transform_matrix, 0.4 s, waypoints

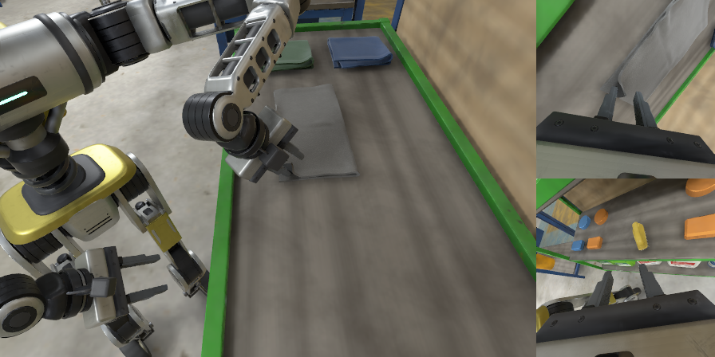R 304 20 914, 8 74 -66, 85 -40 -34, 46. L 379 307 1038, 12 60 -79, 15 77 62, 30. Camera 637 2 1449, -48 46 -75, 72 69 -4
right matrix: 0.519 0.851 0.082 0.304 0.536 -0.399 0.744 0.020 0.666 -0.342 -0.663 0.914; gripper: 0.046
left matrix: -0.982 0.145 0.121 0.379 0.189 0.774 0.604 0.307 -0.006 0.616 -0.787 1.038; gripper: 0.030

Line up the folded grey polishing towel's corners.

right matrix: 0.519 0.851 0.082 0.303 0.536 -0.399 0.744 0.020 0.666 -0.342 -0.663 0.914
left matrix: -0.981 0.158 0.112 0.380 0.194 0.806 0.559 0.296 -0.002 0.570 -0.822 1.069
